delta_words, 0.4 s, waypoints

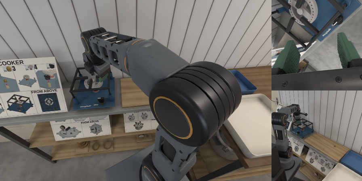R -172 355 444, -25 91 32, 74 40 -55, 68. Base. Head -27 47. Camera 1408, 0 73 68, 100 0 0

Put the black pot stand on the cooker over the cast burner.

R right 2 up 2 near 4 tipaway 0
